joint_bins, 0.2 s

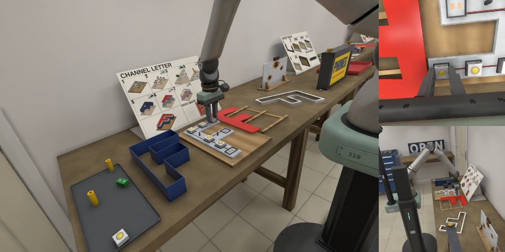R joints 68 43 -17 107 22 33 -9, 115 -496 818, 0 0 -100, 100 -1 0, 23. Torso joints 520. Camera 608 34 1148, -51 -73 -44, -78 62 -12

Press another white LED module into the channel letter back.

128 128 128 128 128 128 128 0 128
